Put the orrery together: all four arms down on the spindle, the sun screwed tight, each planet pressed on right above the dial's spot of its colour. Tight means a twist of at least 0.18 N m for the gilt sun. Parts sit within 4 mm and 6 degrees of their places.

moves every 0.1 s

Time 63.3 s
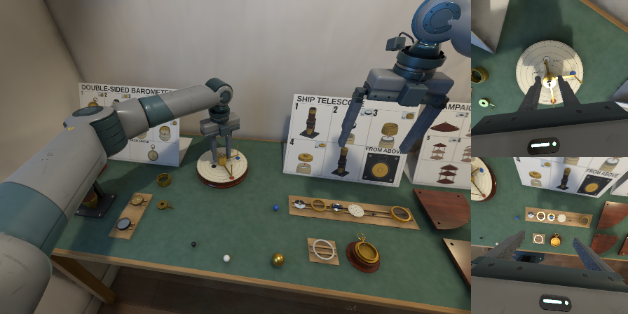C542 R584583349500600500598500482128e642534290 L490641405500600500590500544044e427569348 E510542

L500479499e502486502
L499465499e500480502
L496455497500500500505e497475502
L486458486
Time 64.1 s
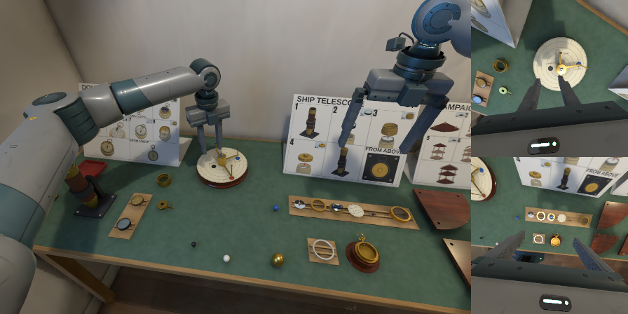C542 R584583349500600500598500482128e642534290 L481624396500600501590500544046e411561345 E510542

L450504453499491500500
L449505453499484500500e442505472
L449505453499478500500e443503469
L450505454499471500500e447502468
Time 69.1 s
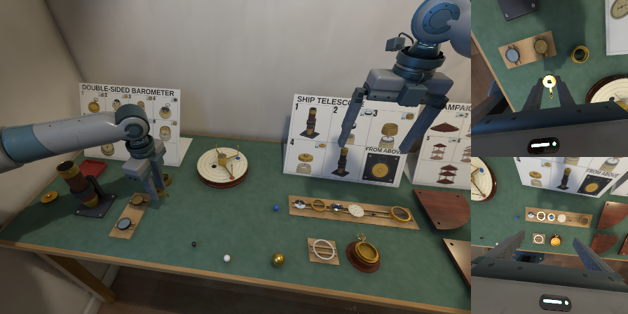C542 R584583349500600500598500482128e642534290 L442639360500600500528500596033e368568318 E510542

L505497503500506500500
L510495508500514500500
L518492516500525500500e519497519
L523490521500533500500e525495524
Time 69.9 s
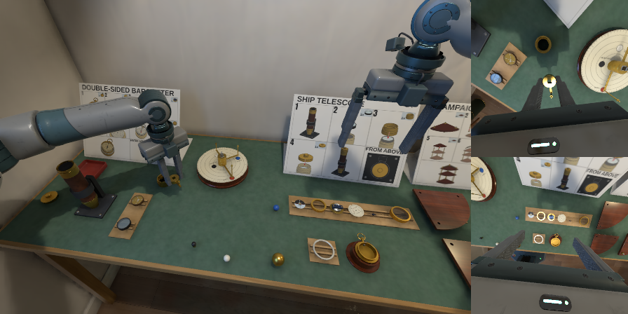C542 R584583349500600500598500482128e642534290 L454634372500600500579500562033e379566328 E510542

L531488527501543500500
L531488527501543500500
L531488527500543500500
L530488527500543500500e537492522
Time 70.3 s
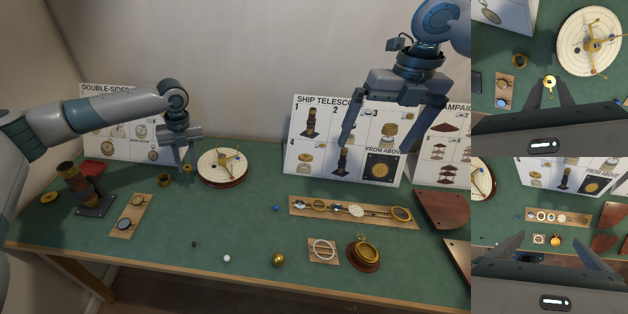C542 R584583349500600500598500482128e642534290 L464631381500600499598500519033e390564336 E510542

L530489527501543500500e538493521
L531488528501543500500e539491520
L531488527501542500500e540491519
L531488527501542500500
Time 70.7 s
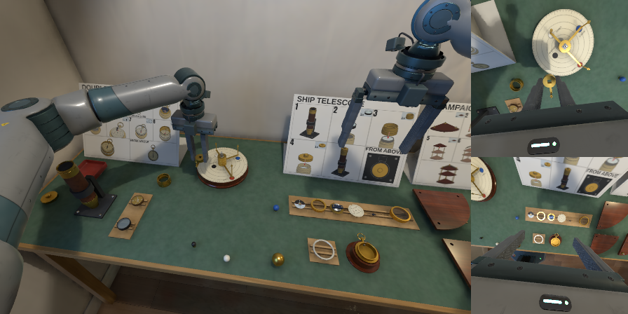C542 R584583349500600500598500482128e642534290 L473628389500600499597500477033e402561342 E510542

L530488526501542500500
L529489526501543500500
L529491526501543500500
L529493526501542500500
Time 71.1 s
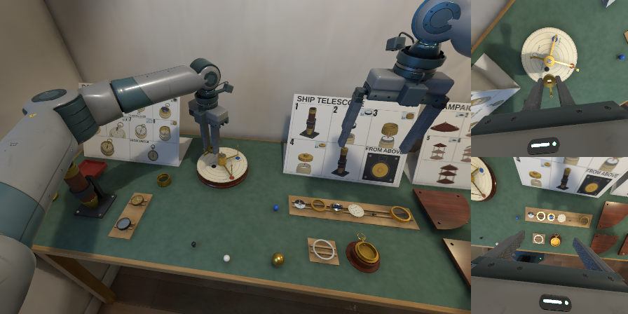C542 R584583349500600500598500482128e642534290 L483624399500600499573500431033e414559346 E510542

L526499524501537500500
L522504519501531500500
L514508512501520500500
L507510506501511500500
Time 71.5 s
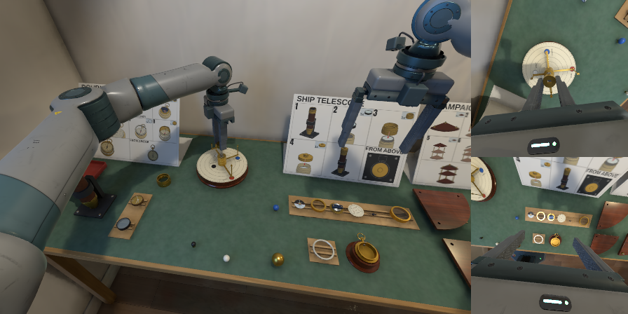C542 R584583349500600500598500482128e642534289 L490626405500600500547500412033e425559349 E510542

L502510501
L499509499
L499506498
L499503499
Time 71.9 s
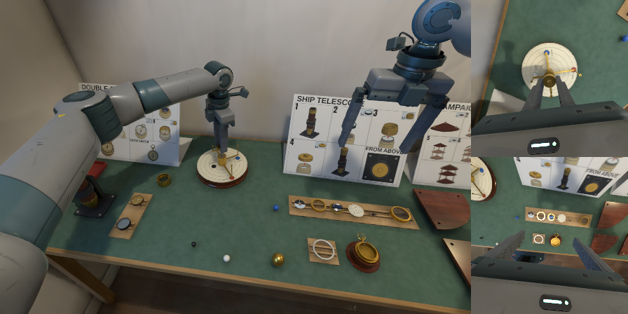C542 R584583349500600500598500482128e642534290 L491629405500600500545500411033e426561349 E510542

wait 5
L499499498
hold
hold
hold
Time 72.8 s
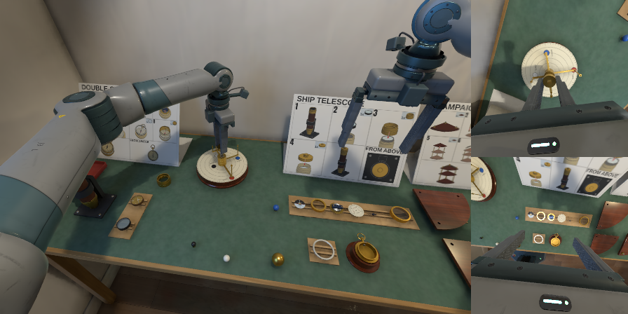C542 R584583349500600500598500482128e642534289 L490629405500600500545500411033e426561349 E510542

L498507499
L497514498500501500500e502505500
L497519498
L498517499
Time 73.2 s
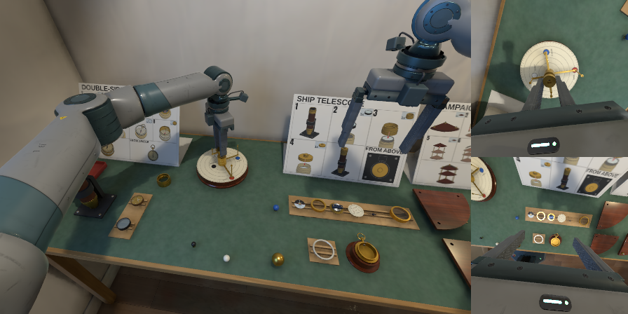C542 R584583349500600500598500482128e642534290 L490632405499600500545500411033e425563349 E510542

L499515499
L500512499
L499509499
hold
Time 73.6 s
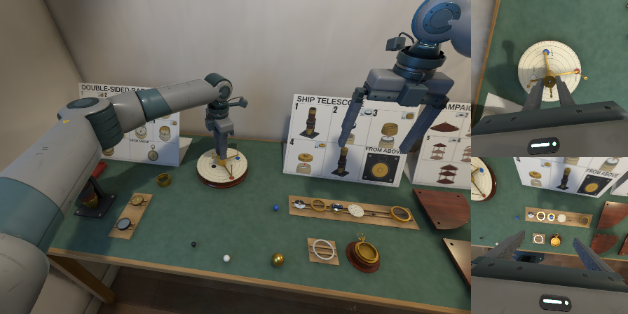C542 R584583349500600500598500482128e642534290 L490638405500600500544500410033e426565348 E510542

hold
hold
L499500499500500500514
L499500499500500500511
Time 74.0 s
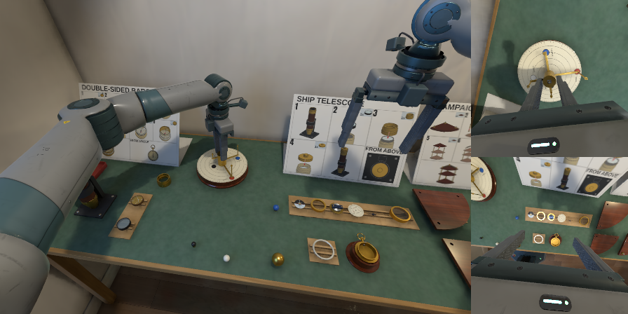C542 R584583349500600500598500482128e642534290 L490638405500600500544500410038e426565349 E510542

hold
hold
L500493498
L500484498
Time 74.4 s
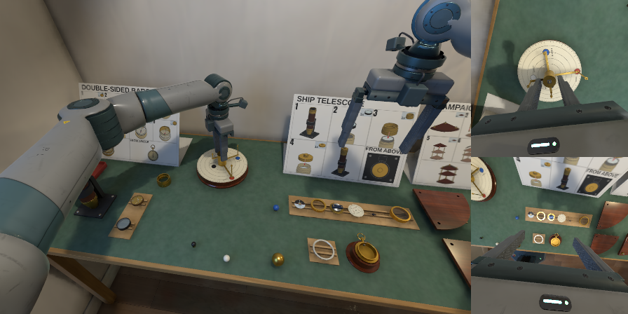C542 R584583349500600500598500482128e642534290 L490637405500600500544500410044e426565348 E510542

L501471497
L501458494
L506454485500500500504
L512458470
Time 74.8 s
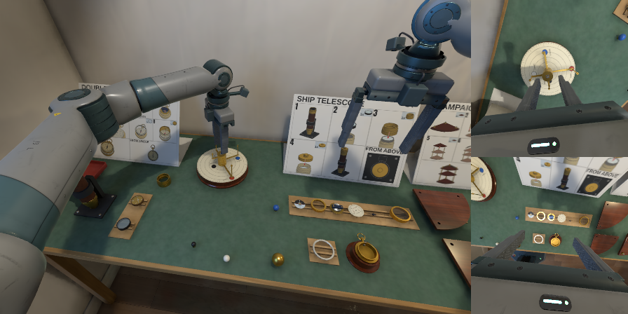C542 R584583349500600500598500482128e642534289 L490627403500600501544501410048e424560349 E510542

L519469456499499500500e494486499
L524480446e495491499
L526488440e499495500
L528493436499499500500
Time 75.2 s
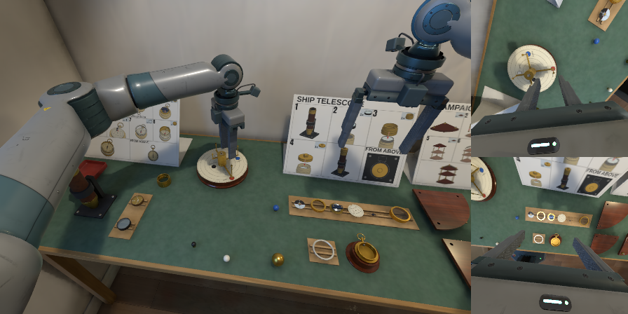C542 R584583349500600500598500482128e642534290 L497619388500600501545501411048e422556348 E510542

L529495434
L529497434499499500500
L529499434499499500500
L529500434
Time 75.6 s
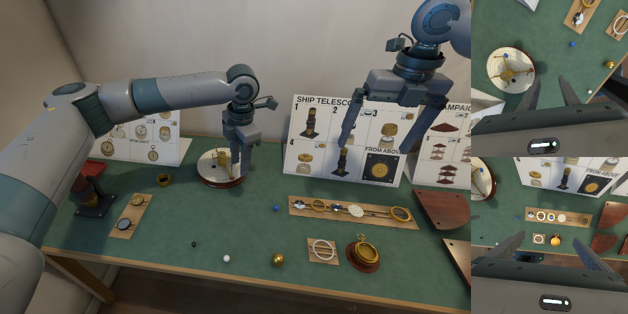C542 R584583349500600500598500482128e642534290 L506618368500600501546501411048e424557349 E510542

L530501434499499500500e524502504
L529503434499498500500
L529504435
L528505435
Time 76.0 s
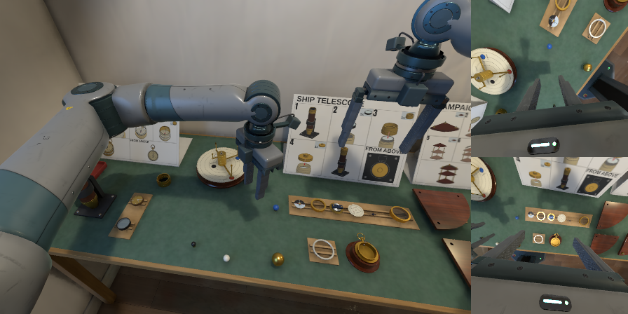C542 R584583349500600500598500482128e642534290 L517619345499600501548501412048e431557350 E510542

L528506435499499499500
L527507436
L526511438
L525517441499499500500
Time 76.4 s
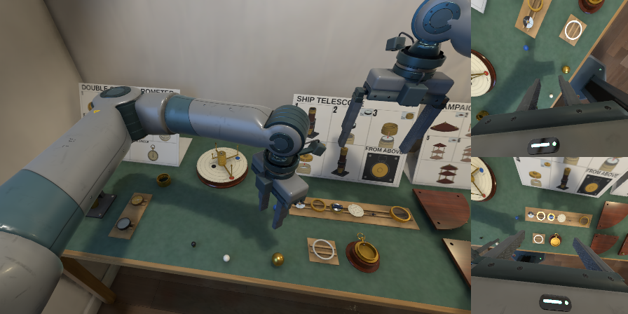C542 R584583349500600500598500482128e642534290 L526622325500600501548501413048e444560351 E510542

L521527450
L515537462
L509539475
L504534487
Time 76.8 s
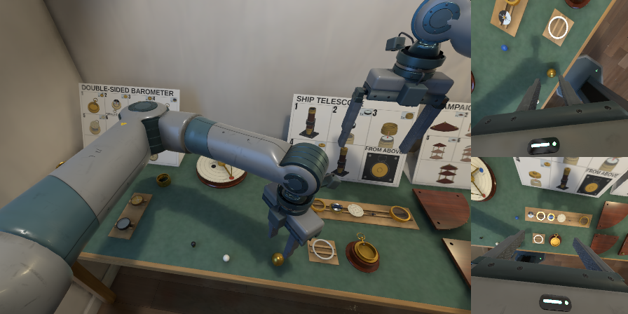C542 R584583349500600500598500482128e641534290 L530631314499600500549501413048e454567349 E510542

L501524494
hold
hold
L499501500
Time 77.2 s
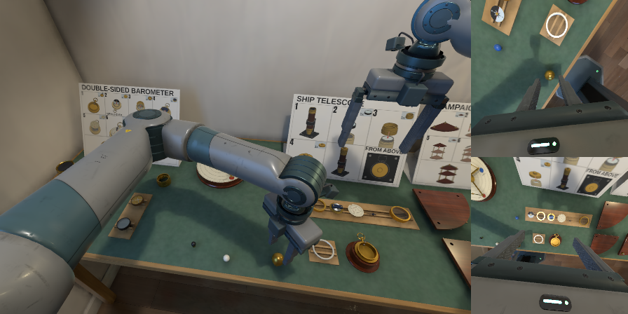C542 R584583349500600500598500482128e642534290 L531638312500600500549500413048e455572349 E510542

hold
hold
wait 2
L500509499
L500519499
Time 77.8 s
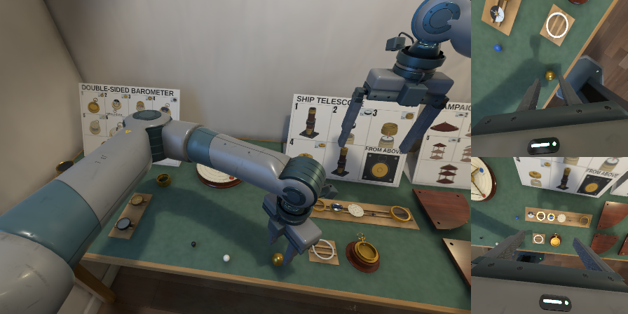C542 R584583349500600500598500482128e642534290 L531639313500600500549500413048e455572349 E510542

L500530498
L499533498
L499526499e498514497
L499518500
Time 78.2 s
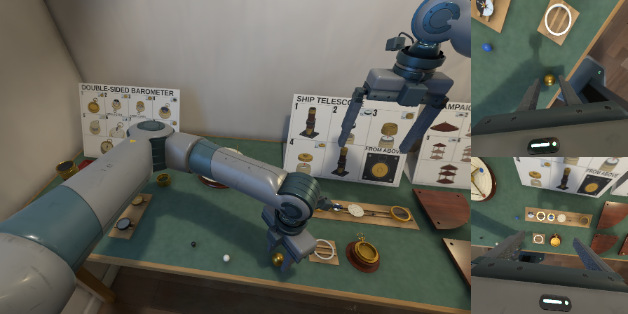C542 R584583349500600500598500482128e642534290 L531649312499600500549500413048e454578347 E510542

L499510500
L499507500
hold
hold
